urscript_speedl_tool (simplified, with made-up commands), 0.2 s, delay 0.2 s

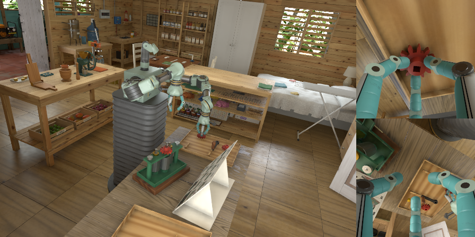R 32 583 1362, 1 100 0, 46 0 89, 46, tips 0 -31 147, 27 15 147, -27 16 146. L 275 872 1598, 0 100 0, -19 0 -98, 28, tips 0 24 147, 17 -10 147, -20 -11 147. Base. Camera 910, 5 43 90, 99 -10 0

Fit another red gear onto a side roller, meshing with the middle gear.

right: speedl(in_tool([0.000, 0.000, 0.000, 0.00, 0.00, 0.00]), a=5)
right: rq_move(172)
right: set_thumb([0.000, 0.000, 0.000])
right: set_index([0.000, 0.000, 0.000])
right: set_middle([0.000, 0.000, 0.000])
left: speedl(in_tool([-0.013, -0.011, -0.096, -0.03, 0.01, -0.17]), a=5)
left: rq_move(237)
left: set_thumb([0.000, -0.011, -0.002])
left: set_index([-0.015, 0.008, -0.004])
left: set_middle([0.011, 0.006, -0.002])
set_base([0.000, 0.000, 0.00])
